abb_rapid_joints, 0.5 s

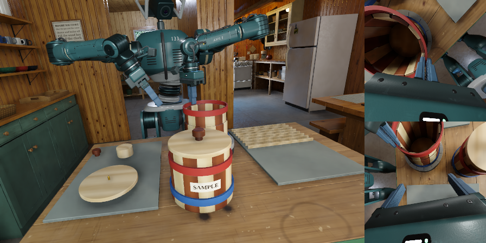R joints 93 37 -92 95 -67 67 136, 468 -50 235, -7 49 -87, 99 14 0, 110. L joints 102 33 -104 118 95 -79 18, 369 94 191, 0 0 -100, -91 -42 0, 5. Torso joints 489. Base. Camera 1155 -17 372, -95 7 -32, 10 99 -8
T_ROB_R: MoveAbsJ [92.8,36.7,-91.8,95.4,-67.5,67.1,136.2], vmax, fine, tool0;
T_ROB_R: g_MoveTo 110.0;
T_ROB_L: MoveAbsJ [101.9,33.5,-104.0,118.4,95.3,-79.0,18.3], vmax, fine, tool0;
T_ROB_L: g_MoveTo 4.7;
Set_torso [489.1];
Set_base [0.0,0.0,0.0];

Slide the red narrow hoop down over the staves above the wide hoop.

T_ROB_L: MoveAbsJ [101.9,33.6,-104.0,118.5,95.3,-79.0,18.3], vmax, fine, tool0;
T_ROB_L: g_MoveTo 19.7;
Set_base [0.0,-0.2,0.0];
